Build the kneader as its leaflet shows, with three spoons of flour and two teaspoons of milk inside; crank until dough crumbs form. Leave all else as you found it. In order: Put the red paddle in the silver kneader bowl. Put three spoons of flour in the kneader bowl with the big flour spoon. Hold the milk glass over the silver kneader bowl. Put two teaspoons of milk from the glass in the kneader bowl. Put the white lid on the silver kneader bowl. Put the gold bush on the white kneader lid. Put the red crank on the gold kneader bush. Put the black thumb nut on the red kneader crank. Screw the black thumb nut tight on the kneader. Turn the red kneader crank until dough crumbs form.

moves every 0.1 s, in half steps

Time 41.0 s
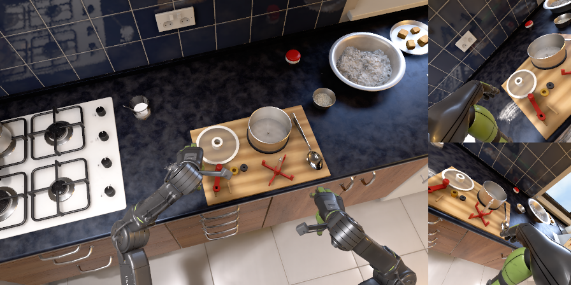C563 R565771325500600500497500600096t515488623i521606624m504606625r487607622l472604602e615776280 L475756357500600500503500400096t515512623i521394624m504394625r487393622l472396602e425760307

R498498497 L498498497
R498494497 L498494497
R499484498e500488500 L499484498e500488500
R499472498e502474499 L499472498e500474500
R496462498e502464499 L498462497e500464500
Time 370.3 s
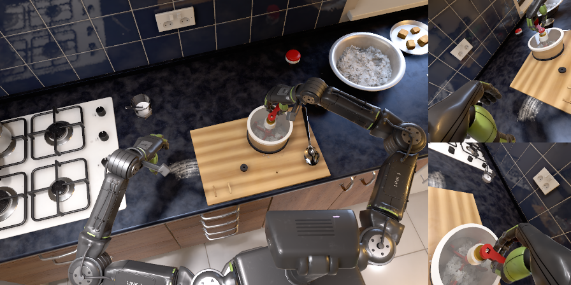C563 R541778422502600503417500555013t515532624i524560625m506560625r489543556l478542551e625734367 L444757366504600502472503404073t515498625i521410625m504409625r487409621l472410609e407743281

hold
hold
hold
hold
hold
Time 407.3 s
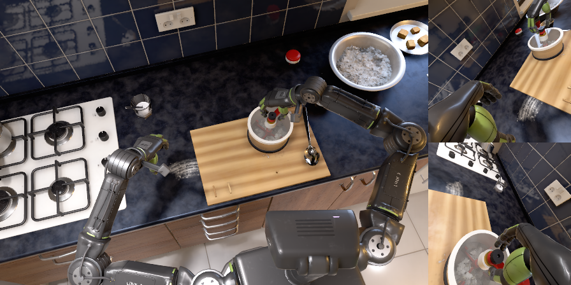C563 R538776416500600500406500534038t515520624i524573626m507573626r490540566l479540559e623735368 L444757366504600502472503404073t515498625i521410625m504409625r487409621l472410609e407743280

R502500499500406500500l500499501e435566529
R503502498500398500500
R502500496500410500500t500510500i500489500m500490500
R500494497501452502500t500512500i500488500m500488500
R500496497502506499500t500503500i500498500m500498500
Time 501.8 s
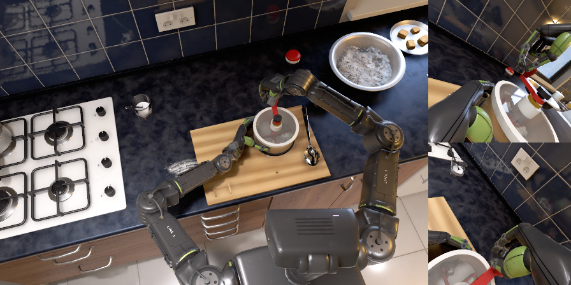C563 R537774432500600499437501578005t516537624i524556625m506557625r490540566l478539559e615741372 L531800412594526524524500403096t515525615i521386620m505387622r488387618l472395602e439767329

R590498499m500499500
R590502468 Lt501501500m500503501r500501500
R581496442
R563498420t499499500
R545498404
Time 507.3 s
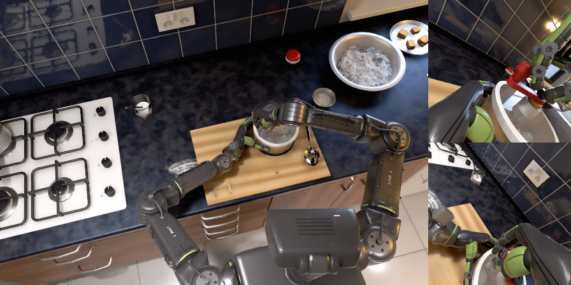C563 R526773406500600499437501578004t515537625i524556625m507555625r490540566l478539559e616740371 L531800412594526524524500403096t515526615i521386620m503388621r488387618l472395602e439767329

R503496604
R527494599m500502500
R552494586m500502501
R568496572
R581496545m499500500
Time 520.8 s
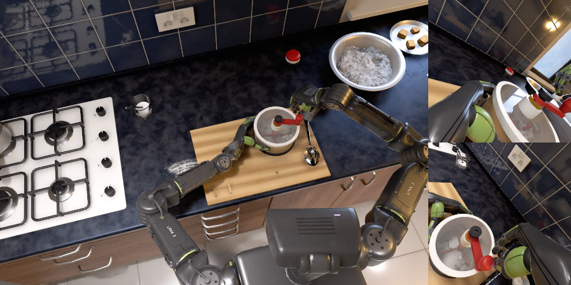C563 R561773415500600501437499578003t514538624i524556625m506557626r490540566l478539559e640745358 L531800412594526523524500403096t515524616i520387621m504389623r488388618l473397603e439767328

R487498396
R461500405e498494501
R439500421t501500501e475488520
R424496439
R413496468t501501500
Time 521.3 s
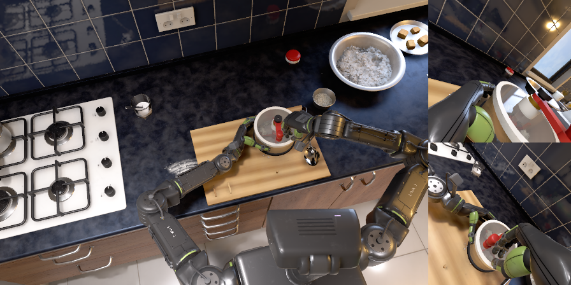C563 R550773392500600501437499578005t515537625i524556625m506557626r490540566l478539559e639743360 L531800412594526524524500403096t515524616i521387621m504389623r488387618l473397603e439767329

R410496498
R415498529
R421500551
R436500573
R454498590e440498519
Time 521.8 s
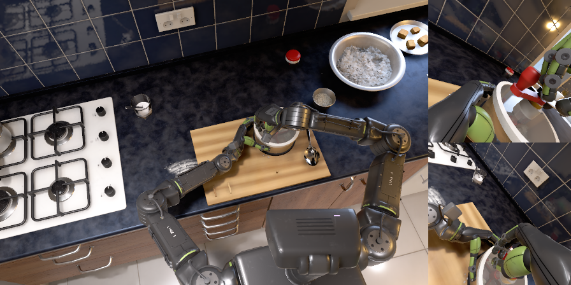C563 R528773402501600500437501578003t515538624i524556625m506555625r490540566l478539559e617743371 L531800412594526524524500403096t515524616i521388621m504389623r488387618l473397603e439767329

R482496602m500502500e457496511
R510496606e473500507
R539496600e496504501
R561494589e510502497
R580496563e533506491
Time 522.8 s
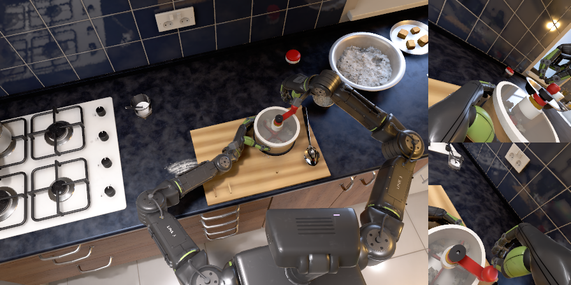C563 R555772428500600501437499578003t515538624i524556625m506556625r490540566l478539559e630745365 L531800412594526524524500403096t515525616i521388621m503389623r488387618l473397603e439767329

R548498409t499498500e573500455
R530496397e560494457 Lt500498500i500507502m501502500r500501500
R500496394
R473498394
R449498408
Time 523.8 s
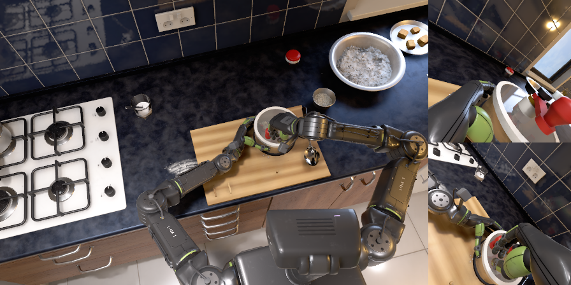C563 R538773393500600500437500578004t515537624i524556625m506556625r490540566l478539559e628743366 L532800412594526523524500403096t515524616i521387621m504389623r488388618l473397603e439767329

R429498566e428494530
R447498584m500502501
R472496599
R495496607
R523496604m500502501
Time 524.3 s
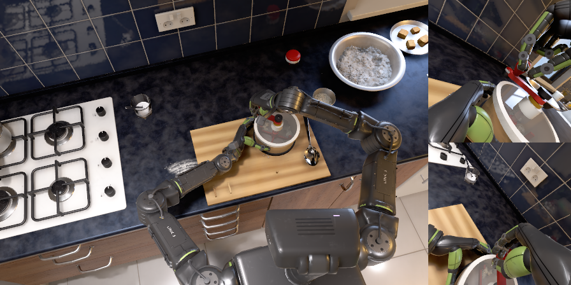C563 R526773417501600499437501578004t515537624i524556625m506556625r490540566l478539559e611743373 L531800412594526523524500403096t515524616i521388621m504389623r488388618l473397603e439767329

R546496592
R567496573
R583498551
R590498519m500499499e559506483
R592498491e573504475
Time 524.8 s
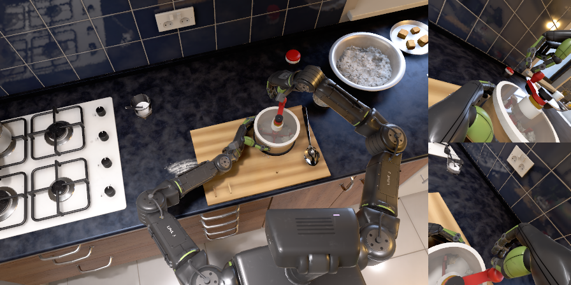C563 R544772434500600500437500578004t516538624i524556625m506557626r490540566l478539559e618744370 L531800412594526523524500403096t515524616i521388621m504389623r488388618l473397603e439767329

R586498458e582504466
R575500434t498499500
R556498413t499498501
R538498402
R511498391
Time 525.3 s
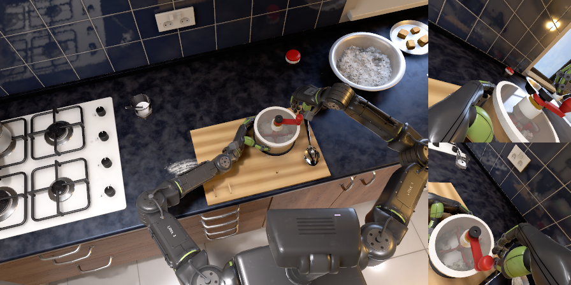C563 R562772415500600501437499578004t514538624i524556625m506557625r490540566l478539559e640745358 L532800412594526523524500403096t515524616i521388621m504389623r488388618l473397603e439767329

R488498391t500498500
R482498424t501499500
R491498470t501500499 Lt501499501i500508503r500499500
Rt501501500
R499498498
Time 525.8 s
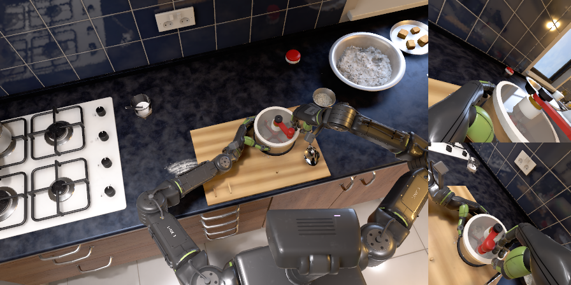C563 R560772400500600501437500578005t515537624i524556625m506557625r490540566l478539559e644745355 L531800412594526523524500403096t515524616i521388621m504389623r488387618l473397603e439767329

hold
hold
hold
hold
hold
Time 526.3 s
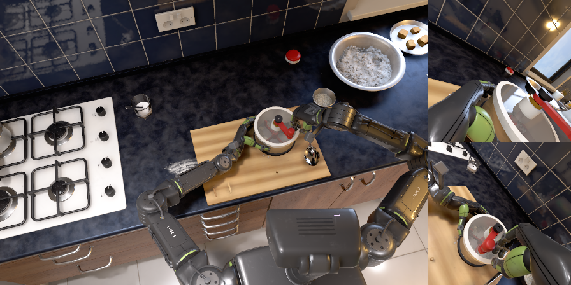C563 R560772400500600500437500578004t515537625i524556625m506557625r490540566l478539559e644745355 L531800412594526523524500403096t515524616i521388621m504389623r488387618l473397603e439767328

hold
hold
hold
Ri500501500
hold
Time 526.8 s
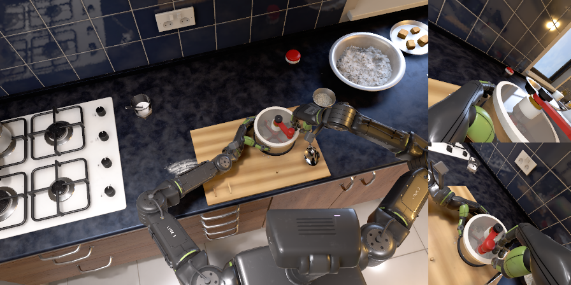C563 R560772400500600500437500578004t515537625i524556625m506557625r490540566l478539559e644745355 L531800412594526523524500403096t515524616i521388621m504389623r488387618l473397603e439767328

hold
hold
R472500468e489494513
R442502443e469490525
R422502450
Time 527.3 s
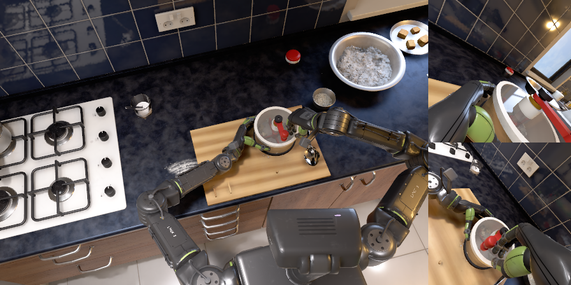C563 R554773394500600500437500578005t515537625i523557625m506557625r490540566l478539559e641744358 L531800412594526523524500403096t515524616i521388621m504389623r488387618l473397603e439767328

R415502475i501500500
R413498506498500501500
R416498533
R425498564
R440496585i499500500
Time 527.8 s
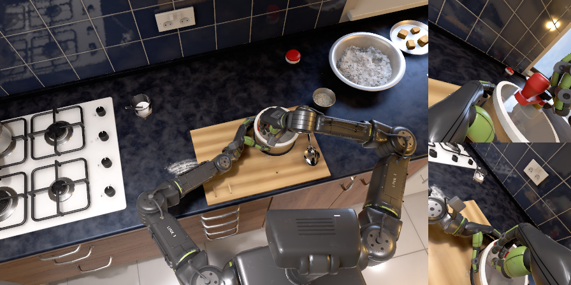C563 R531773399500600499437501578004t515537625i524556625m506555625r490540566l478539559e620744370 L531800412594526523524500403096t515524616i521388621m504389623r488387618l473397603e439767329

R464496597e447496516
R486498604m500502501e461496511
R516496602e476500505
R540498594e496502501
R562500576
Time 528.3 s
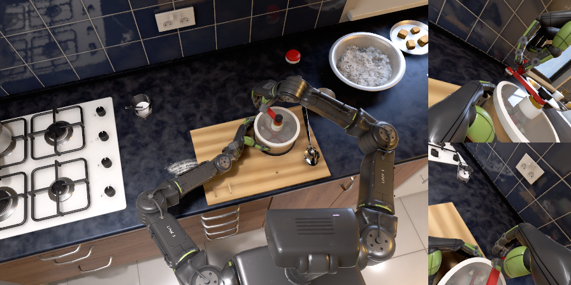C563 R530773427500600499437501578005t515537625i523557625m506557625r490540566l478539559e611743373 L531800412594526523524500403096t515524616i521388621m504389623r488387618l473397603e439767329

R577496556
R589500528
R593498502t498500499m500499500
R588498472
R580498443t498499500
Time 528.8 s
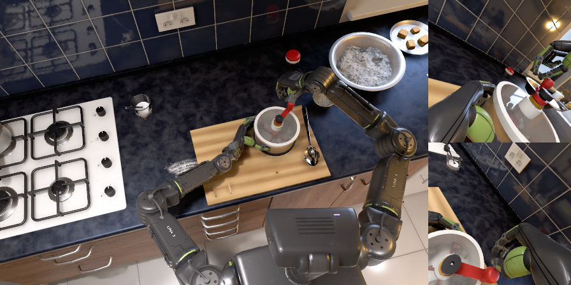C563 R552773432499600500437500578003t515539624i523557625m506556625r490540566l478539559e626745367 L531800412594526523524500403096t515524616i521388621m504389623r488387618l473397603e439767328

R564496417e583500455
R547496400t499498501
R518498391
R492502390
R467502398t501499500
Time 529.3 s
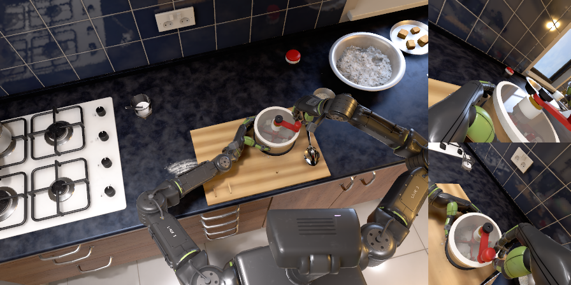C563 R561773405499600501437499578005t514537624i523558625m506556625r490540566l478539559e644746356 L531800412594526523524500403096t515524616i521388621m504389623r488387618l473397603e439767328

R449500411t501500500
R429498432t501500500i500498500e457490536
R416496459e435490547
R410498491e420494550
R410500522i501501500e415496546
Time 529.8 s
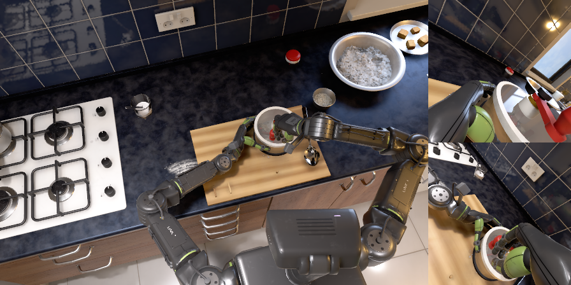C563 R542773392500600500437500578004t515537624i523555625m506556625r490540566l478539559e631744364 L531800412594526523524500403096t515524616i521388621m504389623r488387618l473397603e439767329

R417500549m500501500
R430498570i500501500
R451496589
R475496602
R504498605m501502501
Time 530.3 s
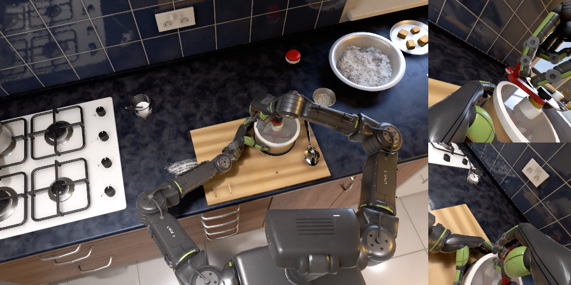C563 R525773413500600499437501578004t515537624i524556625m506556625r490540566l478539559e612744372 L531800412594526523524500403096t515524616i521388621m504389623r488387618l473397603e439767329

R531498601
R553496585
R569496566m500501500e524498495
R585496543t500501500m499500500e545500490
R593496517m499499500e560504481
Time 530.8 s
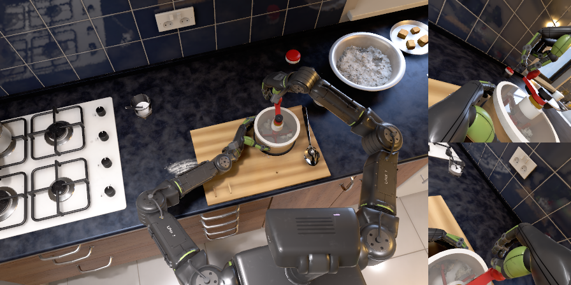C563 R540773434500600499437500578005t516537624i524556625m507558626r490540566l478539559e615744371 L531800412594526523524500403096t515524616i521388621m504389623r488387618l473397603e439767328

R594498484
R586498456t499499500
R570500430
R551498410t499498500 Lm499502500r500501500
R530498395
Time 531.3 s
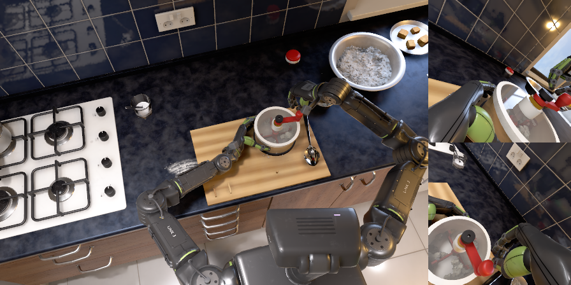C563 R561773420499600500437499578003t515538624i524556625m506557626r490540566l478539559e637746361 L531800412594526523524500403096t515524616i521388621m504389623r488387618l473397603e439767328

R510496390e550494464
R482496392
R457498403
R437498422
R422498445i500499499
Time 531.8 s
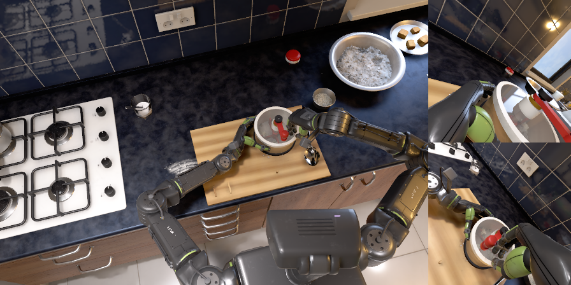C563 R554773394499600500437500578005t514537624i523557625m506556626r490540566l478539559e641745358 L531800412594526523524500403096t515524616i521388621m503389623r488388618l473397603e439767329

R409498476t501500500i500499500
R406498506
R412500536e414492542
R424500559
R445500581i500501500m501501500
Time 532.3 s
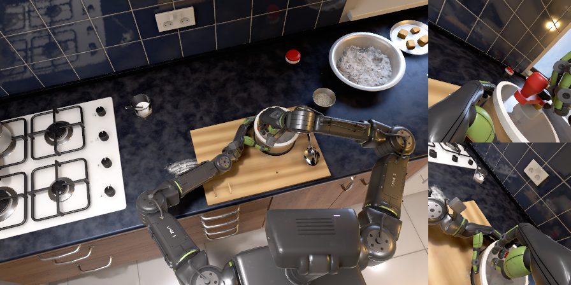C563 R530773399500600499437501578004t515537624i523556625m506555625r490540566l478539559e620744370 L531800412594526523524500403096t515524616i521388621m503389623r488388618l473397603e439767329

R465500596
R493498603
R517498603m500502500
R541498596
R560498580
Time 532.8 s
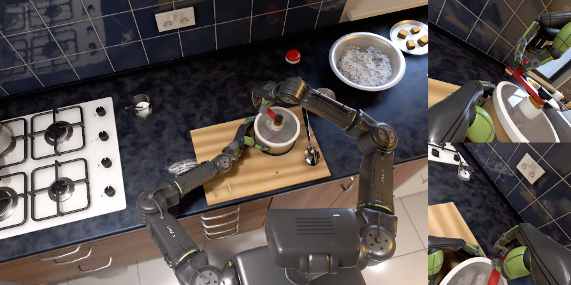C563 R529773426500600499437501578005t515537624i524557625m507557625r490540566l478539559e610745373 L531800412594526523524500403096t515524616i521388621m503390623r488388618l473397603e439767329

R577498556e533500494
R580496533t499501500m500499500e543498489
R554494513t498501500
R518496502
hold
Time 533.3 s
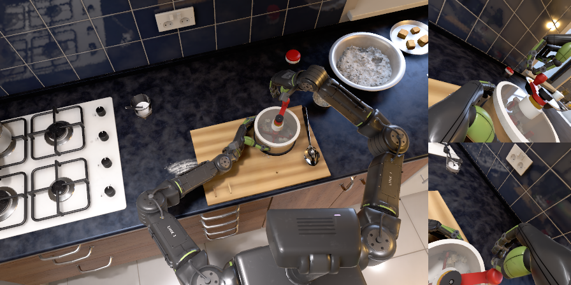C563 R544773435499600499437500578004t515538624i524557625m507557625r490540566l478539559e618745371 L532800412594526523524500403096t515524616i521388621m503390623r488388618l473397603e439767328

hold
hold
Lt499499500m501502501r500499500
hold
hold
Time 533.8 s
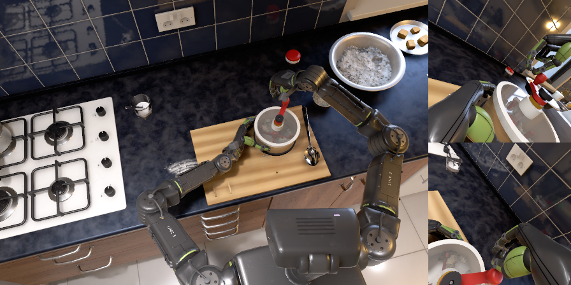C563 R544773435500600500437500578004t515538624i524557625m507557625r490540566l478539559e618745371 L531800412594526523524500403096t515524616i521388621m504390623r488387618l473397603e439767329

Rt500499501
hold
hold
Rt501499500
hold
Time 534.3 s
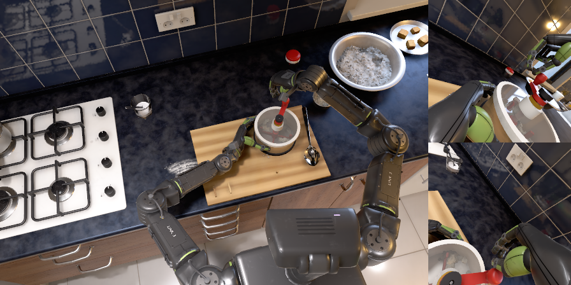C563 R544773435500600500437500578004t515537625i524557625m507557625r490540566l478539559e618745371 L531800412594526524524500403096t515524616i521388621m504390623r488387618l473397603e439767329

hold
hold
Rt500500499
hold
hold
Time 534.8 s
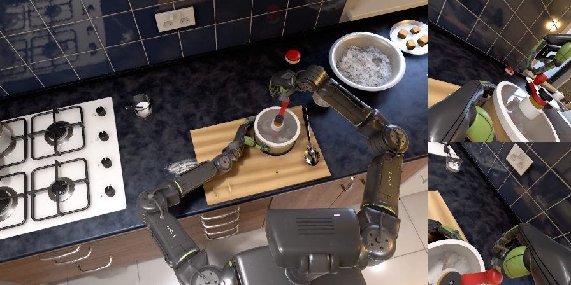C563 R544773435500600500437500578004t515537624i524557625m507557625r490540566l478539559e618745371 L531800412594526524524500403096t515524616i521388621m504390623r488387618l473397603e439767329

hold
Rt500500501
hold
hold
hold
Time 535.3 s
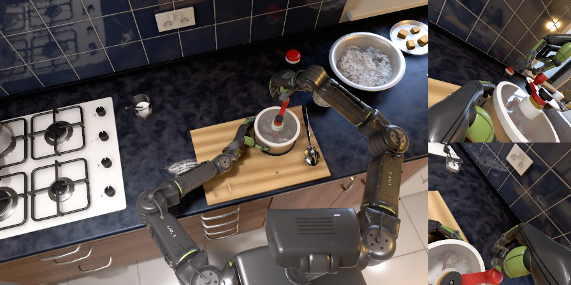C563 R544773435500600500437500578004t515537625i524557625m507557625r490540566l478539559e618745371 L531800412594526524524500403096t515524616i521388621m504390623r488387618l473397603e439767329

hold
hold
hold
hold
hold
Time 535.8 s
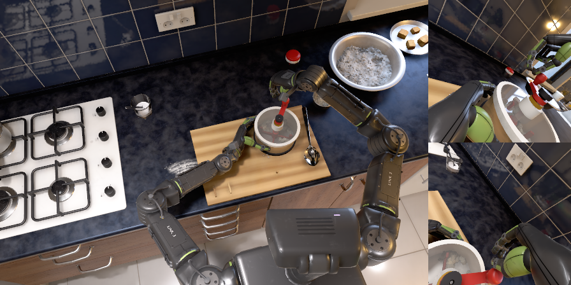C563 R544773435500600500437500578004t515537625i524557625m507557625r490540566l478539559e618745371 L531800412594526524524500403096t515524616i521388621m504390623r488387618l473397603e439767329

hold
hold
hold
hold
Lt501499500r500501500
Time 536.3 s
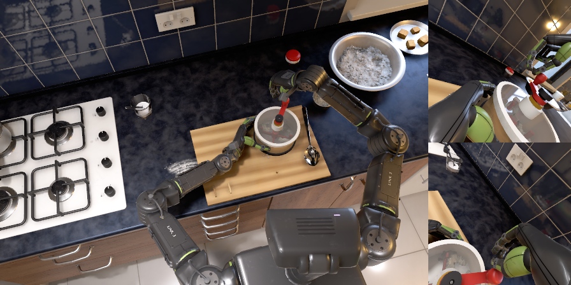C563 R544773435500600500437500578004t515537625i524557625m507557625r490540566l478539559e618745371 L531800412594526524524500403096t515524616i521388621m504390623r488387618l473397603e439767329

hold
hold
hold
hold
hold
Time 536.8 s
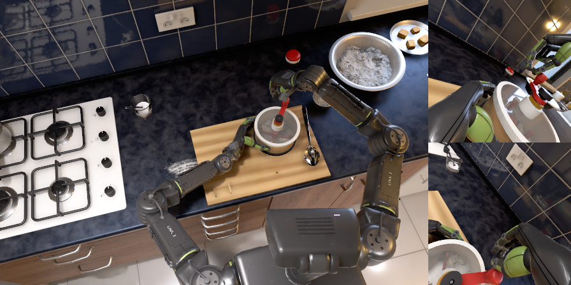C563 R544773435500600500437500578004t515537625i524557625m507557625r490540566l478539559e618745371 L531800412594526524524500403096t515524616i521388621m504390623r488388618l473397603e439767329

hold
hold
hold
hold
hold
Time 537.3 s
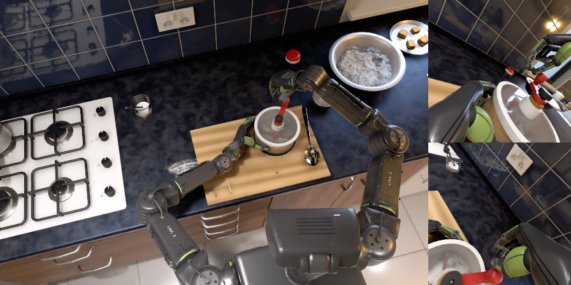C563 R544773435500600500437500578004t515537625i524557625m507557625r490540566l478539559e618745371 L532800412594526524524500403096t515524616i521388621m504390623r488388618l473397603e439767329

hold
hold
hold
hold
hold
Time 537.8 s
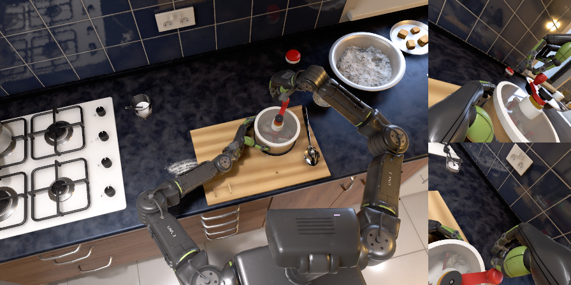C563 R544773435500600500437500578004t515537625i524557625m507557625r490540566l478539559e618745371 L532800412594526524524500403096t515524616i521388621m504390623r488388618l473397603e439767329

hold
hold
R500486500 Li500504501m500501500r500499500
R499472498t500499500 Lt500499500i500501500m500501500r500499500l499500500
R498462497 Lt500502499i500498499m500498499r500498499l500499499
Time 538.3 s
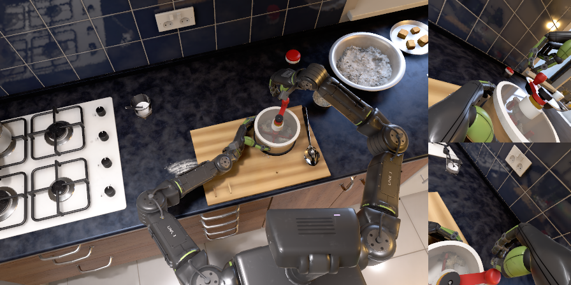C563 R544771435500600499437500578004t515537625i524557625m507557625r490540566l478539559e617743371 L532800412594526523524500403096t515524616i521388620m504389623r488387618l472397603e439767329

R497458500t500496500i500503500m500503500 Lt498504498i500496498m500496498r500497497l500496498
R497448500 L499496498t499508495i500490493m500488492r500493494l500488492
R500438497t500495500i500505500m500505500 L489496495t501510492i500485487m500486489r500488491l497477480
R511440492t500494500i500507500m500507500 L469490490t501508492i500487488
R523452484i500505500m500505500 L450482484t501504495i500492493m500491493r500490493
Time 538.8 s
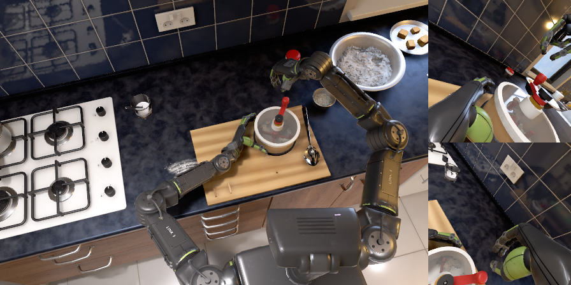C563 R545757435499600499437500578016t515531625i523562625m507562625r490540566l478539559e615737371 L529799411594526523524500403096t515535607i521373609m504375612r488375609l470378587e437766327

R542470473t500487500i500513500m500513500 L441476483i500498498m500495496r500494495l499497496
R561484461t500495500i500504500m500504500 L441474483
R573492455t500486500i500513500m500513500e572504470 L445470475
R577496452t500497500i500503500m500503500 L448464468
R574496452t500486500i500514500m500514500 L446454460
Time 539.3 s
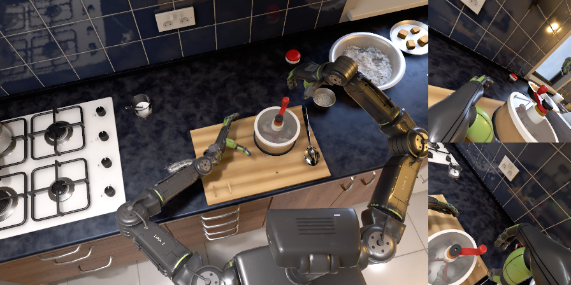C563 R561753425499600500437500578044t515517625i524576625m507576625r490540566l478539559e631737364 L513792406594526524525500403096t515536606i521371607m504370608r488370604l470376585e425761317

R572496453t500497500i500503500m500503500 L443444452
R572494453t500487500i500513500m500513500 L447436450e459442446
R569492456t500479499i500521500m500521500 L450434450e461436442
R543494471t500477498i500523499m500523500 L446430452
L447438454
